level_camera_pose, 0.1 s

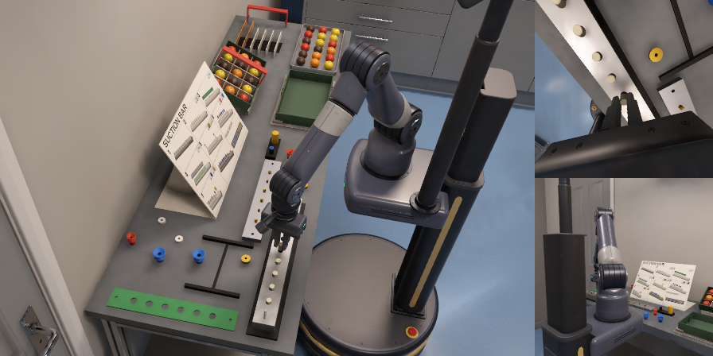R 89 1141 894, 0 100 -1, -90 0 44, 13. Base. Camera 1213, 3 71 71, 100 -5 0
R522785474500600499410500544013 B500500500

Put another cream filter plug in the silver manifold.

R523788474500600499410500544007
